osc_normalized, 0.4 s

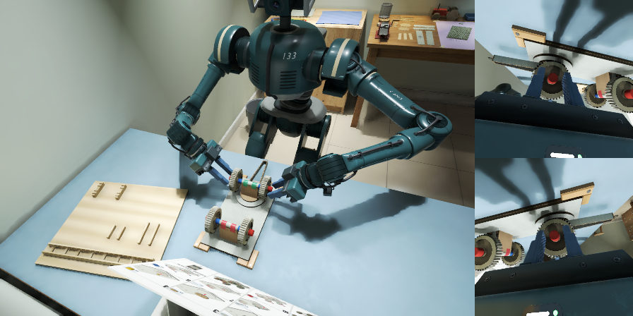R 474 17 71, -11 70 -71, -99 -15 1, 32. L 451 174 70, 10 -70 -71, 99 14 0, 32. Base. Camera 921 402 712, -58 -43 -69, -53 84 -9

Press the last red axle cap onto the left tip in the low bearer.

[0.014, -0.248, 0.173, -0.092, -0.010, -0.063, 0.06, -0.045, 0.245, 0.174, 0.087, 0.024, 0.056, 0.05, 0.000, 0.000, 0.000]
